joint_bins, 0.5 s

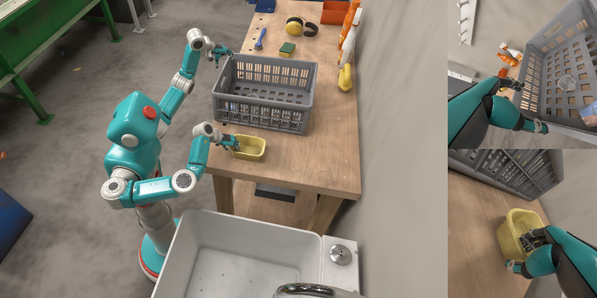R joints 96 -16 -75 81 43 -86 67, 351 184 921, 12 7 -99, 90 41 14, 26, tips 10 13 82, 14 49 83, 3 49 83, -8 49 80, -18 51 72. L joints 133 74 -53 75 48 -116 12, 269 449 1123, 13 12 -98, -75 -63 -18, 60, tips 10 4 82, 16 -65 83, 4 -66 83, -7 -27 43, -14 -26 39. Torso joints 252. Camera 548 -521 1802, -20 61 -77, 97 24 -5

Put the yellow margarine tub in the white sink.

128 129 127 129 128 129 129 61 128 132 128 128 124 128 128 123 128 128 122 128 128 125 128 128 128 128 128 128 128 128 241 128 128 128 128 128 128 128 128 128 128 128 128 128 128 128 128
